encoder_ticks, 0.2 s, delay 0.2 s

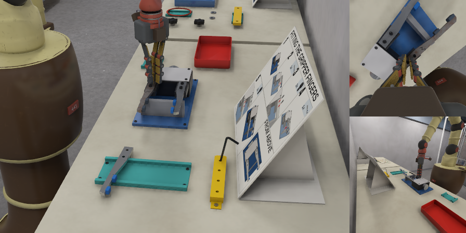R joints -9 3 39 109 0 30 40, 457 67 90, 0 0 -100, -51 -86 0, 8. Torso joints 254. Base. Camera 984 -1097 691, -32 80 -50, 93 36 -1
1947,2077,2490,3289,2046,2384,2498,8,254,0,0,2048

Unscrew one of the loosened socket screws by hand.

1942,2077,2489,3289,2043,2385,2123,6,254,0,0,2048
